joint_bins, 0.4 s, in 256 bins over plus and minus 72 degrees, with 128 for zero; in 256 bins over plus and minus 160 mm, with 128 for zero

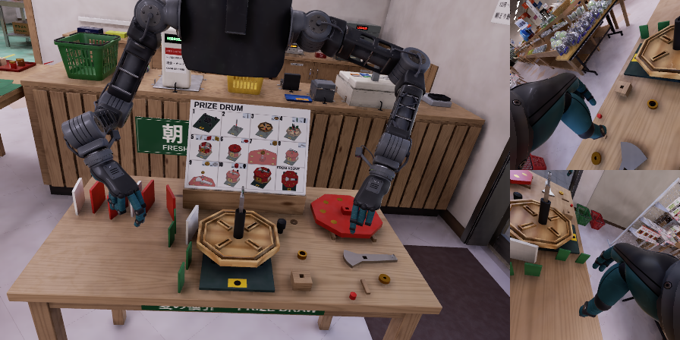R joints 3 24 -3 105 51 -79 -45, 479 -244 979, 0 0 -100, 58 82 0, 80, tips 15 -2 124, 24 92 126, 7 95 126, -10 40 66. L joints 32 78 -63 106 78 -28 -11, 465 362 973, 0 0 -100, -82 57 0, 30, tips 15 -16 124, 15 -77 125, 7 -43 74, -10 -41 66. Torso joints 528. Base. Camera 1209 -11 1516, -88 9 -47, 5 99 10

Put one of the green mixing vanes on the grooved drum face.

146 121 112 114 128 125 121 125 128 140 128 128 115 128 128 115 128 128 128 128 128 128 128 128 128 128 128 78 128 128 128 128 128 128 128 128 128 128 128 128 128 128 128 128
